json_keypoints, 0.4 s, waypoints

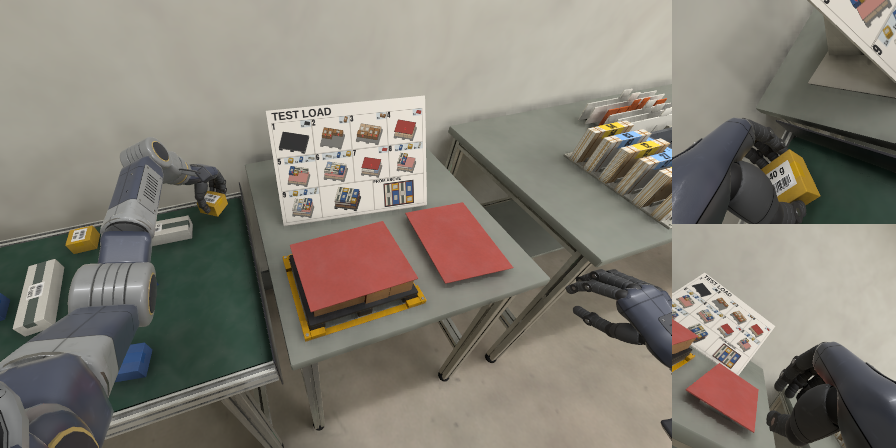R 431 -360 172, 64 30 -71, 64 30 71, 23, tips 15 28 125, 21 65 126, 4 65 125, -12 66 121, -28 67 110. L 696 412 70, 0 0 -100, -98 18 0, 50, tips 14 -13 124, 21 -78 126, 4 -78 126, -13 -78 121, -28 -74 109. Base. Camera 113 10 643, 68 8 -73, 12 -99 0
{"right": {"points": [354.4, -396.2, 257.1, 417.3, -366.3, 157.1, 444.6, -353.4, 187.2], "thumb": [14.9, 27.7, 124.9], "index": [21.2, 65.4, 125.7], "middle": [3.9, 65.3, 125.2], "ring": [-12.4, 66.2, 121.2], "little": [-27.8, 67.3, 109.6]}, "left": {"points": [696.0, 412.3, 189.8, 662.1, 418.4, 69.7, 730.5, 405.8, 69.9], "thumb": [14.2, -13.4, 124.4], "index": [20.8, -78.0, 125.7], "middle": [4.1, -78.0, 125.6], "ring": [-12.8, -77.9, 121.5], "little": [-27.6, -73.6, 109.2]}, "base": [0.0, 0.0, 0.000]}

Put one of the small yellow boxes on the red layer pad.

{"right": {"points": [354.3, -397.0, 256.8, 417.2, -367.0, 156.9, 444.4, -354.2, 186.9], "thumb": [14.5, 26.9, 124.9], "index": [21.1, 66.4, 125.7], "middle": [3.9, 64.6, 125.2], "ring": [-12.5, 66.2, 121.2], "little": [-27.7, 66.6, 109.6]}, "left": {"points": [655.1, 361.1, 240.4, 627.7, 363.1, 120.5, 681.8, 359.3, 120.4], "thumb": [14.0, -24.1, 123.3], "index": [20.8, -72.9, 125.2], "middle": [4.2, -73.9, 124.3], "ring": [-12.5, -76.3, 120.9], "little": [-27.6, -73.4, 109.2]}, "base": [0.1, -0.1, 0.000]}
